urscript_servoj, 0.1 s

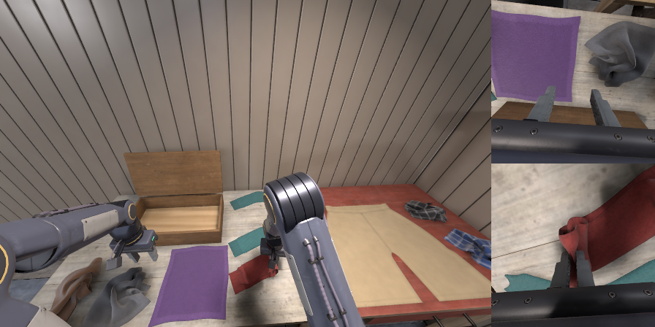R joints -39 53 -39 115 12 26 15, 402 -158 58, -1 -10 -100, 23 97 -10, 9. L joints -39 14 -56 115 -10 51 -11, 367 310 221, 0 0 -100, 1 100 0, 50. Torso joints 563. Base. Camera 61 -6 795, 83 -6 -56, -8 -100 0
servoj([-0.6792, 0.9292, -0.6741, 2.0036, 0.2019, 0.4494, 0.2563]) # right
rq_move(235) # right
servoj([-0.6766, 0.2499, -0.9809, 2.0110, -0.1677, 0.8950, -0.1877]) # left
rq_move(138) # left
set_torso([0.563])
set_base([0.000, 0.000, 0.0000])

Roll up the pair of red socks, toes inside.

servoj([-0.8039, 1.0084, -0.7218, 1.9691, 0.1467, 0.5048, 0.2946]) # right
rq_move(246) # right
servoj([-0.6759, 0.2496, -0.9807, 2.0111, -0.1670, 0.8947, -0.1887]) # left
set_base([0.000, 0.000, -0.0003])
